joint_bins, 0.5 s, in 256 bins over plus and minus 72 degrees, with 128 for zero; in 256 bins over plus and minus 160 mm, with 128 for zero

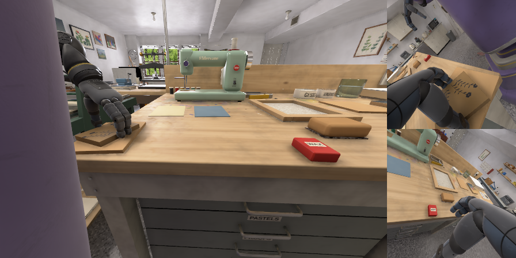R joints 114 7 -76 115 -107 109 -78, 412 28 200, 0 0 -100, 100 0 0, 83, tips 17 -11 104, 26 92 107, 7 92 107. L joints 97 119 -98 128 119 -61 -66, 277 426 22, 1 -2 -100, -44 90 -2, 74, tips 17 4 106, 26 -86 107, 7 -86 107. Torso joints 256. Camera 231 70 147, 62 68 -40, 74 -68 0

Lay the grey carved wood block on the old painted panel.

139 146 117 139 136 117 133 255 128 128 128 128 128 128 128 128 128 128 127 127 128 127 129 128 234 127 149 127 128 111 128 128 118 127 131
